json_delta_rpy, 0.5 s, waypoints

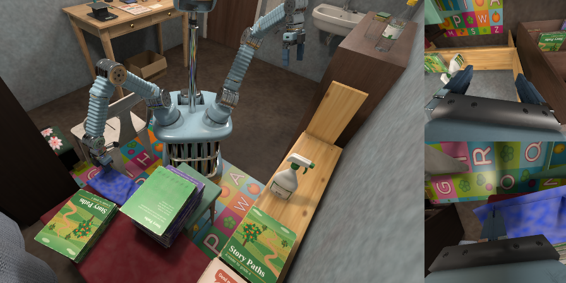R 373 -476 484, 0 0 -100, 63 78 0, 3. L 206 452 1010, 29 17 -94, -50 87 0, 94. Camera 1108 -85 1476, -66 14 -73, 13 99 7

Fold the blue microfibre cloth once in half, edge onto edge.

{"right": {"position": {"x": -14.3, "y": -20.6, "z": -4.2}, "rotation": {"roll": -0.1, "pitch": 0.0, "yaw": 0.0}, "grip": 0.02}}
